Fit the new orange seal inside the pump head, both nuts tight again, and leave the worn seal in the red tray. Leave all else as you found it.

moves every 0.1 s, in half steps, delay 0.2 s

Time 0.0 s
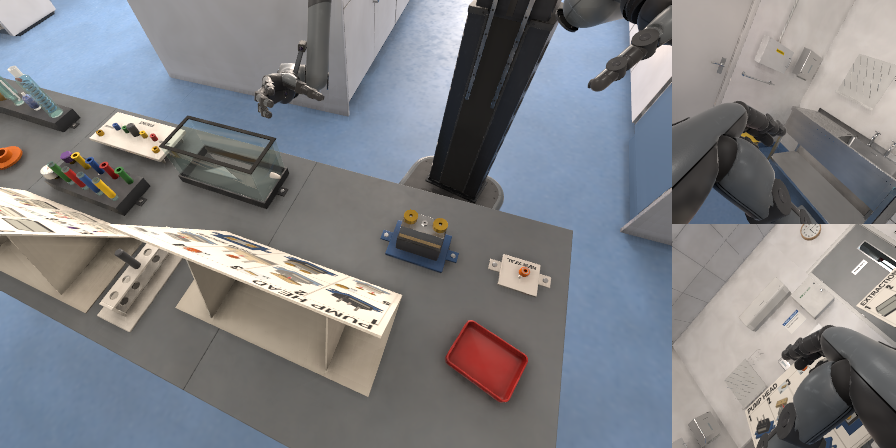C557 R467609399558483421423458452096t517487622i529606624m506607625r482607621e487567500 L578560326442538428428517567096t517513622i529394624m506393625r482393621e652578429

hold
R500496500 L500496500
R500484500e500484500 L500484500e500484500
R500468500e500466500 L500466500e500466500
R500452500e500454502 L500454500e498456500
R502446500e499450508 L502446500e496458498
R502450500e498454504 L502450500e498458498
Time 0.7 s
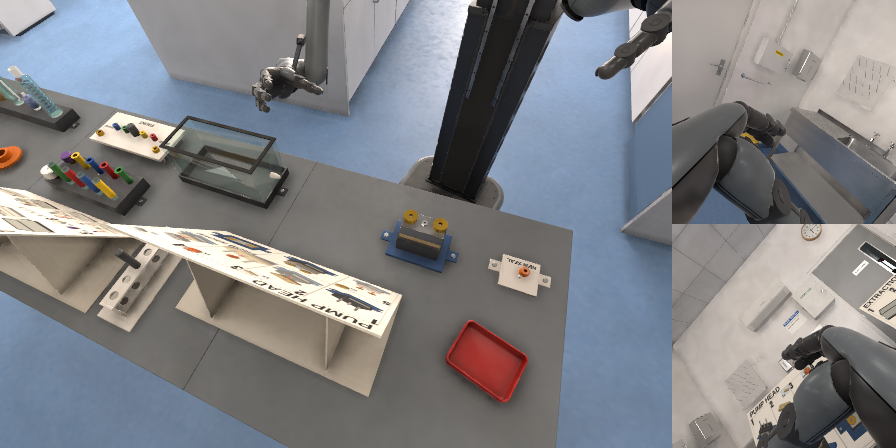C557 R467602399558483421423458452096t517487622i529606624m506607625r482607621e487560501 L578553325442538428428517567096t517513622i529394624m506393625r482393621e652573429

R500456500e500458500 L500456500e500458500
R498458500e500458500 L498460500e500458500
R498458500e500458500 L500458500e500458500
R500460500e500458500 L500460500e500458500
R502464500e502462496 L500464500e502456502
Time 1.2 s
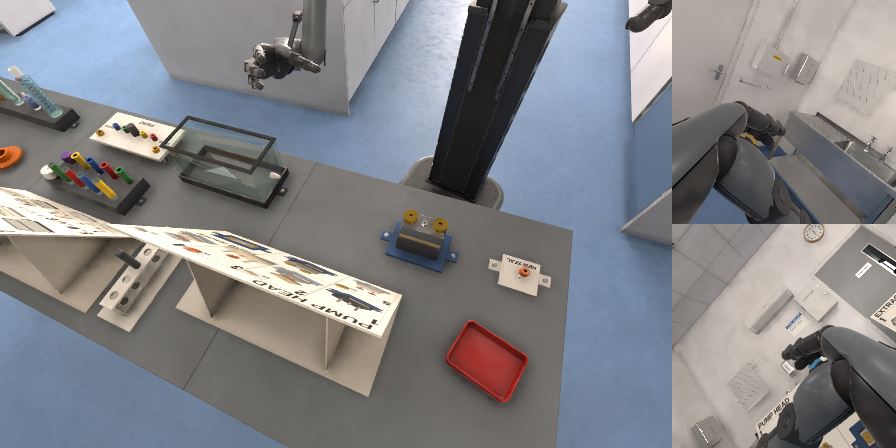C557 R467591399558483421423458452096t517487622i529606624m506607625r482607621e487551501 L578542325442538428428517567096t517513622i529394624m506393625r482393621e652564429

R500476500e503470490 L500476500e506458504
R500490500
hold
hold
hold
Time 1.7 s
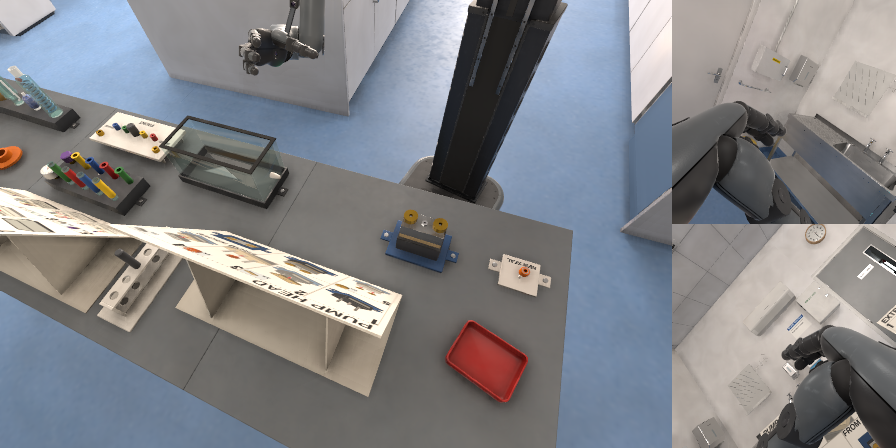C557 R467584399559483421423458452096t517487622i529606623m506607625r482607621e487542500 L578536325442538428428517567096t517513622i529394623m506393625r482393621e652554429

hold
B502500500
B512500500
B527500500
B541500500
B547500500
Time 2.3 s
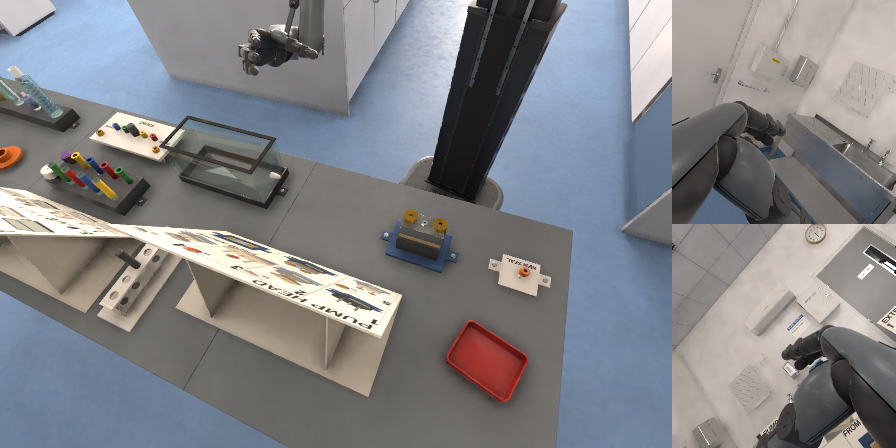C557 R466584397558483421423458452096t517487622i529606623m506607625r482607621e484542496 L577535324442537428428518567096t517513622i529394624m506393625r482393621e649554425

B545500500
B535500501
L509494511 B519500500
hold
hold
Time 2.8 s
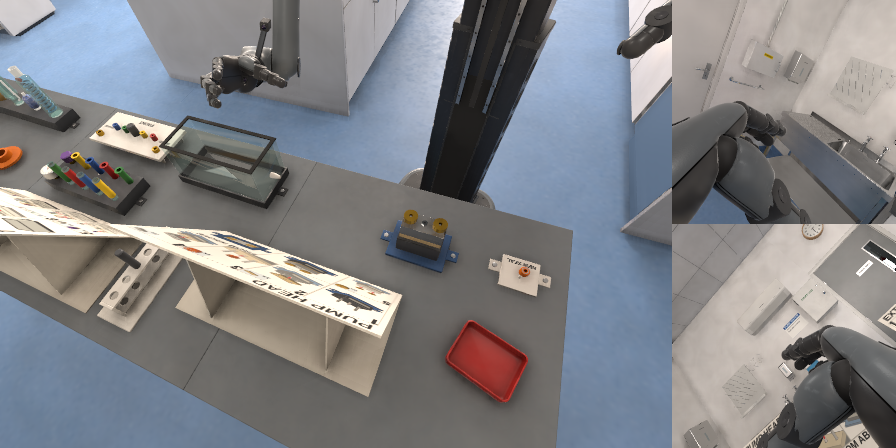C557 R451585377559483421423459452096t517487622i529606623m506607625r482607621e472542479 L562536303442538428428517567096t517513622i529394623m506393625r482393621e637554409

hold
hold
hold
hold
hold
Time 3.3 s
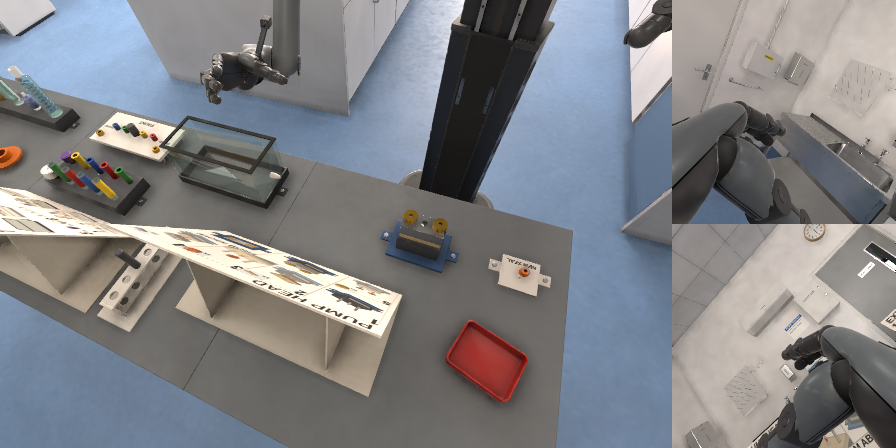C557 R453584379558483421423458452096t517487622i529606623m506607625r482607621e472542480 L564535306442537428428517567096t517513622i529394623m506393625r482393621e638554409

hold
hold
hold
Lm500502500
Lm500519498r501513502
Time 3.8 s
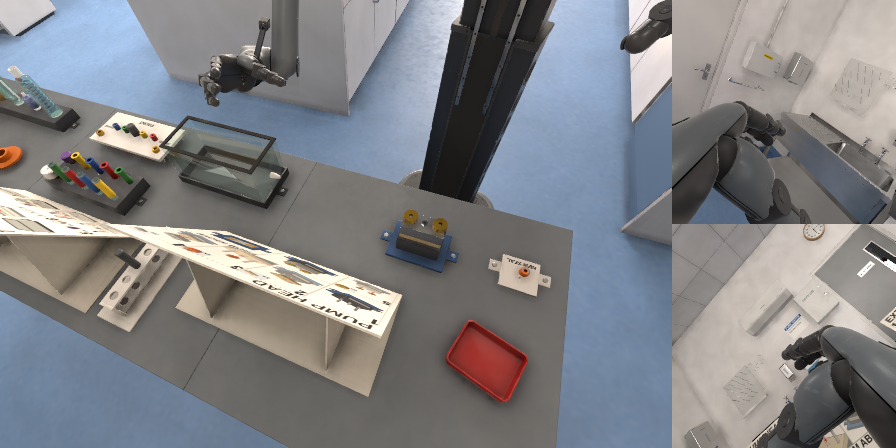C557 R452584379558483421423458452096t517487622i529606623m506607625r482607621e472542480 L564535306442537428428517567096t517513622i529394624m506393625r482393621e638554409

Lm500547484r504545493
Li500501500m500555461r505560469
Lm500538456r503546451
Lm500515469r501520457
hold
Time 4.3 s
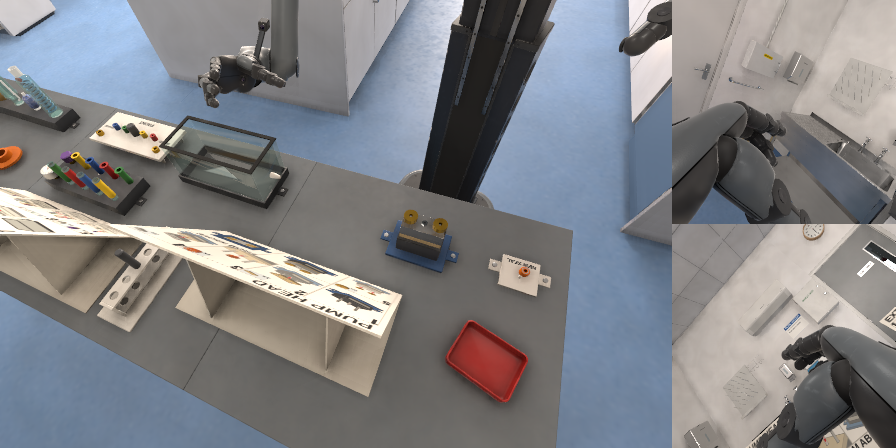C557 R452584379558483421423458452096t517487622i529606623m506607625r482607621e472542480 L563535305442538428428517567078t517513622i529395624m506442606r486440611e638554409

Lr500500492
Lm500500499r500500497
L498502500500502498500
L490508501502506496500
L474520502505514490500
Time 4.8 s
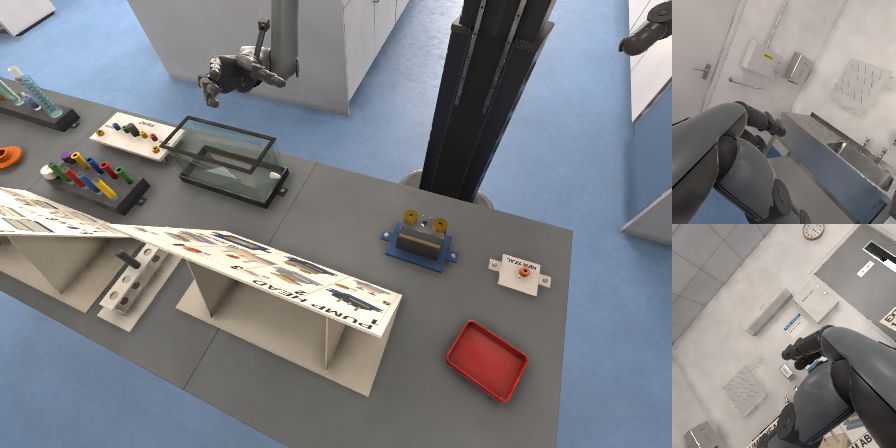C557 R452584379558483421423458452096t517487622i529606623m506607625r482607621e472542480 L563535305442538428428517567071t517513622i529395624m506457575r487460568e638554409

L458534505511522479500
L444548508512532471500
L433560515512540465500
L425570523511548459500e511500453
L426580531511556455500e510500447
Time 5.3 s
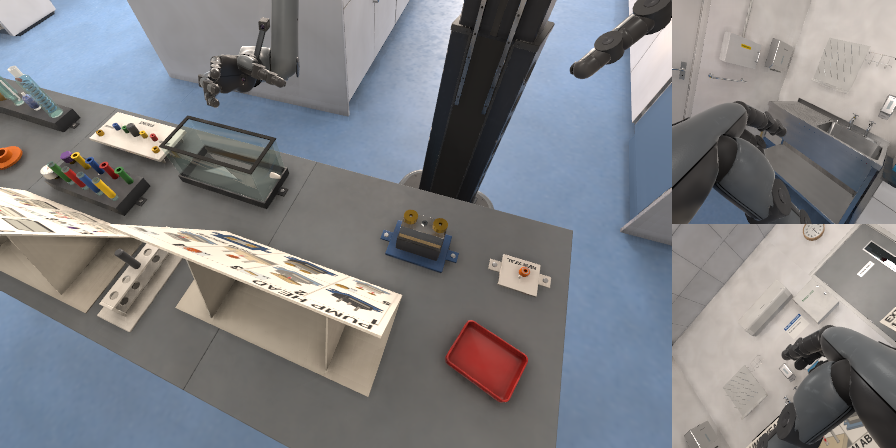C557 R452584379558483421423458452096t517487622i529606623m506607625r482607621e472542480 L554543307437551440443522579071t517513622i529395624m506456575r487460567e639554404

L426588539509564451500e514496441
L433592545506568447500e514494435
L445594548502572448500e513490431
L459596549499574450500e513486431
L473592548497574452500e511482431
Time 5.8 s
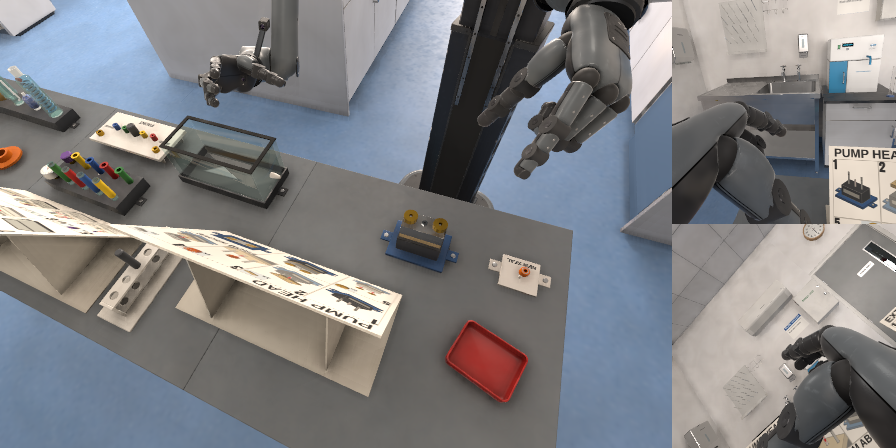C557 R452584379558483421423458452096t517487622i529606623m506607625r482607621e472542480 L533569318448583481510528596071t517513622i529395624m506456575r487460567e642554386

L487586543495572456500e509480433
L498582536495568462500e508478437
L510574527496562466500e506476441
L515562521494556472500e505476450
L519552515497548478500e505478456
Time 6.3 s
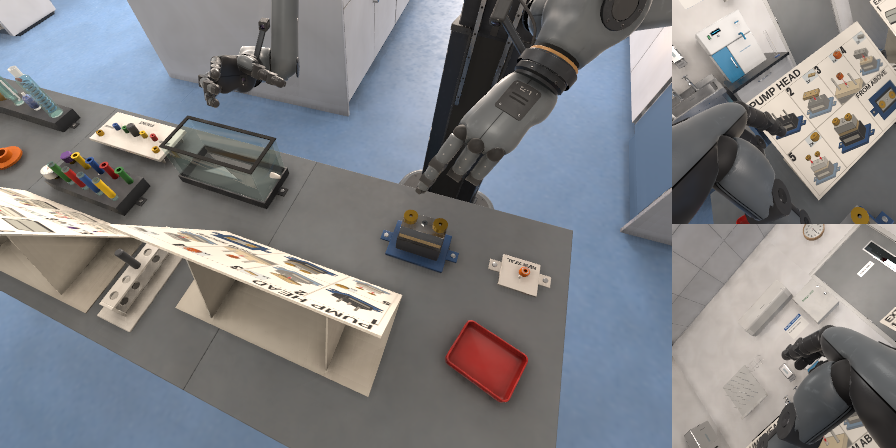C557 R452584379558483421423458452096t517487622i529606623m506607625r482607621e472542480 L529591329478597500569516570071t517513622i529395624m506456575r487460567e644550372

L519542509497538482500e504482464
L516528505497528488500e502486472
L512518503499520492500e501490482
L506510502500510496500e499494490
Le500496496
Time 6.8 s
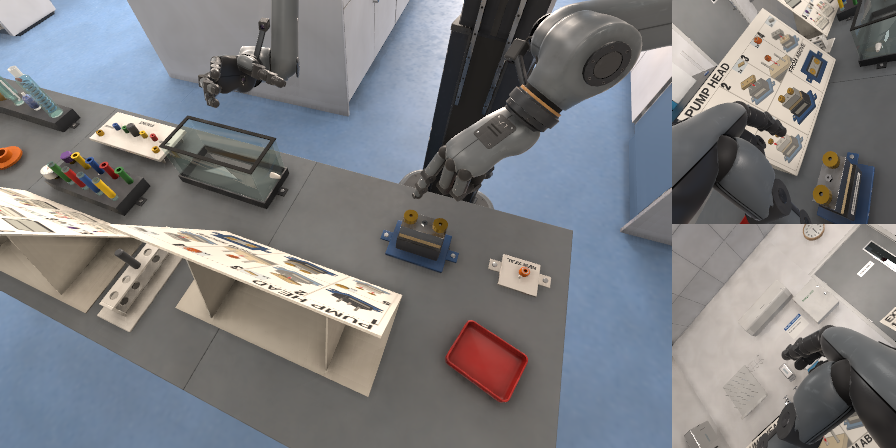C557 R452584379558483421423458452096t517487622i529606623m506607625r482607621e472542480 L535605333499600500594501534071t517513622i529395624m506456575r487460567e645544360

hold
hold
L502506500t500499500i500503501
L504512500t500494502i499512502
L508522497t500488502i498516501
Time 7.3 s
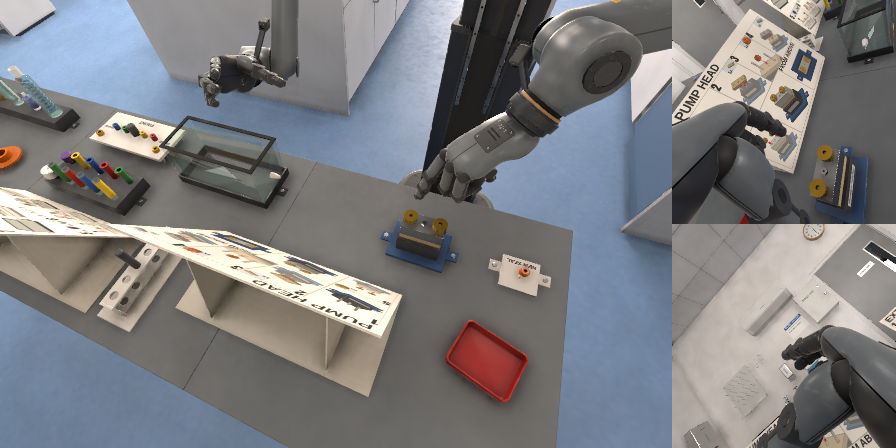C557 R452584379558483421423458452096t517487622i529606623m506607625r482607621e472542480 L535606333500600500595500532071t517513622i529396624m506456575r487460567e645544360

L510530497t500486501i499513500
L510536497t500489500i499510500
L510536497t500491499i499512500
L510534497t500489500i499512500
L510534497t500488500i500504500
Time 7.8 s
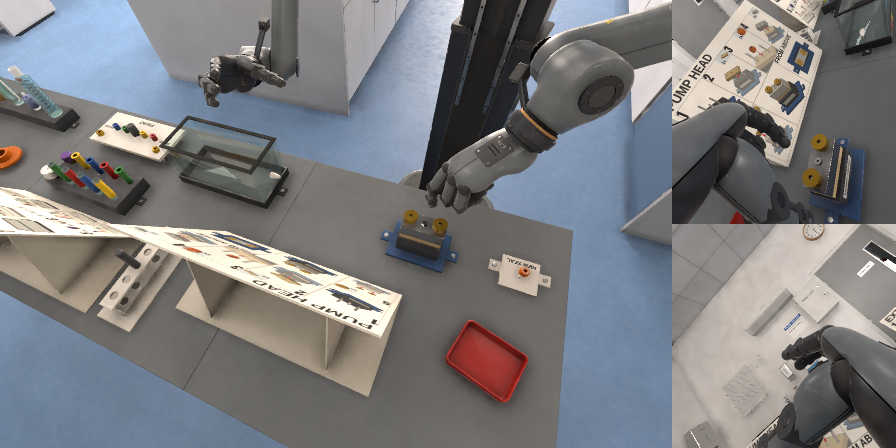C557 R452584379558483421423458452096t517487622i529606623m506607625r482607621e472542480 L537613332500600500595500532045t517497624i527415625m506456575r487460567e645545361

L510534497t500499500i500501500
L510534497t500496500i499507499m500500499r500500499
L508530497t500501500i500502500m500499500
L506528500t500496500m500500501
L502522500t500498500i500501500m500500501
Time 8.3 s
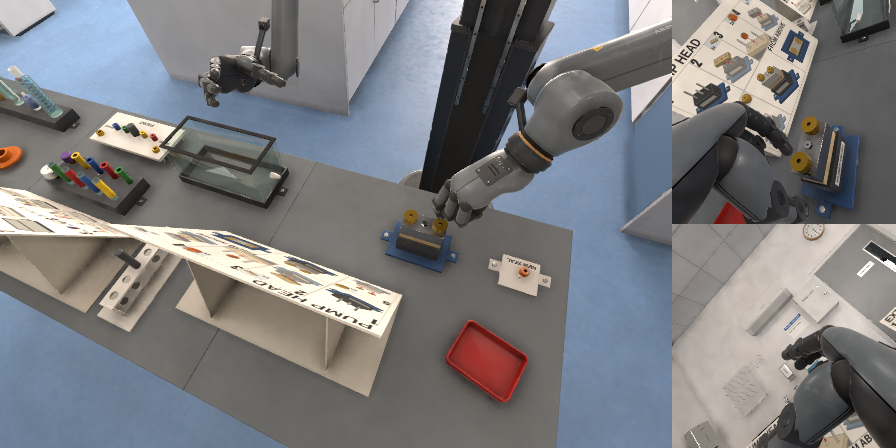C557 R452584379558483421423458452096t517487622i529606623m506607625r482607621e472542480 L540623332500600500595500532029t517487624i526427625m506456574r487460567e644546363

L500518500t500489499i499510498m500500498r500500499
L500514500t500498500i500499500m500500499r500500501
L500510500r500500501
Lt500503500i501492501m500500501
L500506500500500498500i501491502
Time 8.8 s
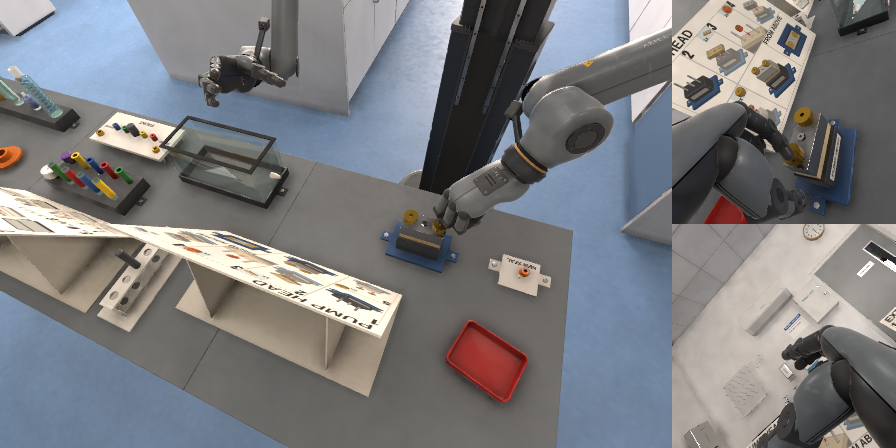C557 R452584379558483421423458452096t517487622i529606623m506607625r482607621e472542480 L540627332499600500595501532020t517481623i525432624m506456574r487460566e643547365

Li501490502
Li501489502
Li501488501
L498502500i501487501
L494498500i501486501
L480498497
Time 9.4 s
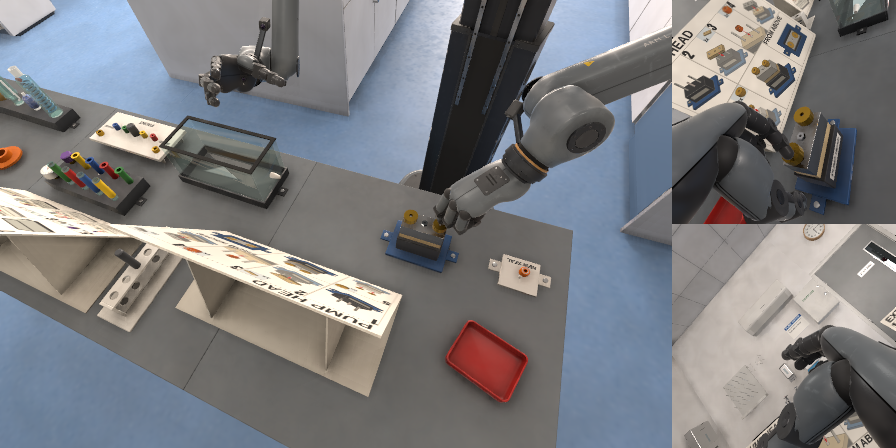C557 R452584379559483421423458452096t517487622i529606623m506607625r482607621e472542480 L540627332499600500595501532024t517483623i526428624m506456575r487460567e643547365

L468498496
L470504496i500503500
L478510496i499507500
L488514499i499507500
L496514500
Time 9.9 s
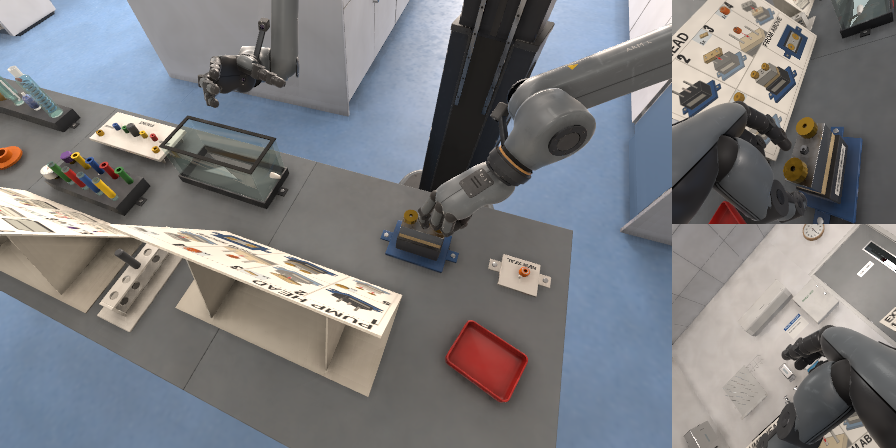C557 R452584379558483421423458452096t517487622i529606623m506607625r482607621e472542480 L534628331500600500595500532029t517483623i527419625m506456575r487460567e639550363

Li500502500
hold
hold
Lt500495500i500506500
Lt500490500i499512500
Lt500489500i499512500
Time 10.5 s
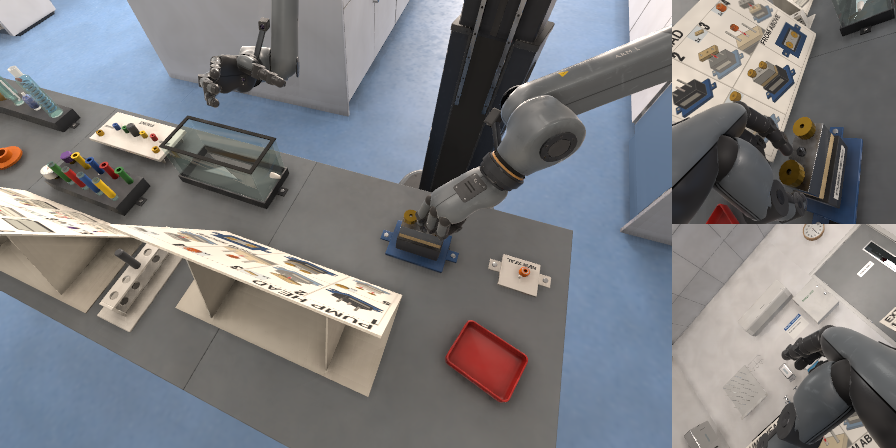C557 R452584379558483421423458452096t517487622i529606623m506607625r482607621e472542480 L533630331500600500595500532026t517483623i526425625m506456575r487460567e636551364

Lt500491500i499507499
Lt500501500
Lt501495498i499511496m500500498r500500498
Lt502487496i499517494m500500497r500500497
Lt502483494i499520492m500500497r500500497
Lt502482494i499521492m500500497r500500497
Lm500500497r500500497
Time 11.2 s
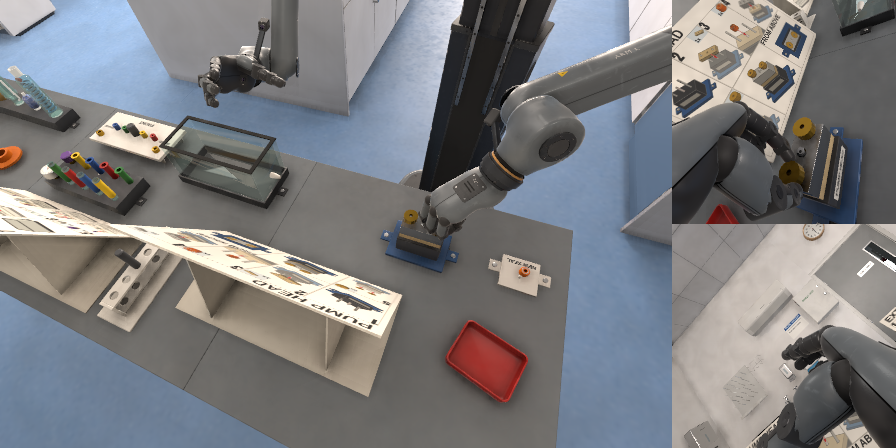C557 R452584379558483421423458452096t517487622i529606623m506607625r482607621e472542480 L533630331500600500595500532010t517472623i525436625m506456572r487460564e636551364

Lm500500497r500500497
Lm500500497r500500497
Lm500500497r500500497
L502500498500476500500
L502500500500432500500m500500497r500499498
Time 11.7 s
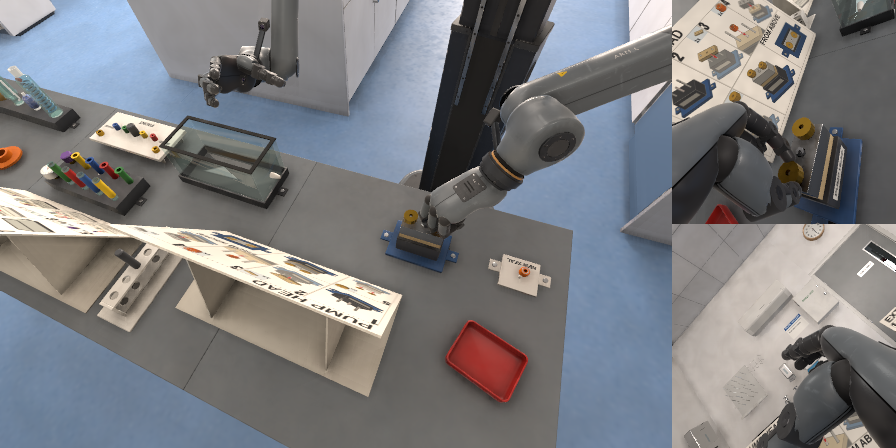C557 R452584379558483421423458452096t517487622i529606623m506607625r482607621e472542480 L533630331500600500595500532010t516472622i525436624m506456567r487460559e636551364

L506500502500400500500t503485496i499517494m500500497
L508502503498388498500t503487497i499514495m500499498r500499499e422538644
L508502503498386496500t504486496i499517494m500499499r500499499e431520569
L506502504498386496500t503485495i498520492r500499499e440512506
L506502504500388498500t503484495i498522491r500499499e436510472
